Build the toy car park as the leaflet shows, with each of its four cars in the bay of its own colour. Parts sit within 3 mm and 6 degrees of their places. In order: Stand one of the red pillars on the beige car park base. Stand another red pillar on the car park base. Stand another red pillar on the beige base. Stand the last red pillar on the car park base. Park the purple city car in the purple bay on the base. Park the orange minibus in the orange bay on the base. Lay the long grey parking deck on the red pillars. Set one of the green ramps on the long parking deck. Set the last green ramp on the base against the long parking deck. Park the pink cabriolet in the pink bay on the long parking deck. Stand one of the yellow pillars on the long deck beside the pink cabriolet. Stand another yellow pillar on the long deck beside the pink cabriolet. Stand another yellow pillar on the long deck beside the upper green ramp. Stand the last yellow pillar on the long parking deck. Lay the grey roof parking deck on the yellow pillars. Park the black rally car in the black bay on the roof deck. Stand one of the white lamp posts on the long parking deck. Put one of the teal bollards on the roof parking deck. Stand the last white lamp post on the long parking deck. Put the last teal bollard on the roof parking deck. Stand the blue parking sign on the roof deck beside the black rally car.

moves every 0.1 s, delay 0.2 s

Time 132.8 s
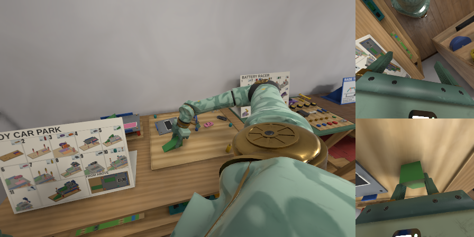C538 R496626360467593485540500409044e576543346 L421568247500600501441501419110e392512179 E446539

hold
hold
hold
hold
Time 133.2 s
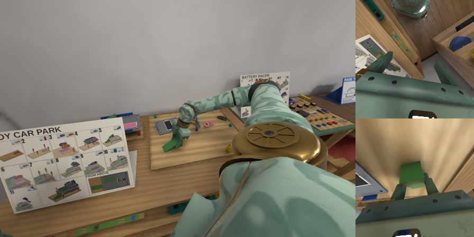C538 R496626360467593485540500409044e576543346 L421568247500600501441501419110e393512179 E446539

hold
R498487503
R495474509500501500500
R488464522500507499500
R480460536500512499500
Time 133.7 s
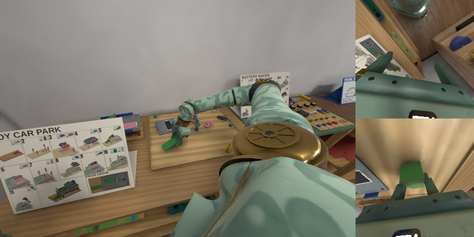C538 R495623361467593486540500409044e576543346 L421568247500600501441501419110e392512179 E446539

R476460543500515500500
R477463542501515500500
R482470533501512500500
R487479522501508500500
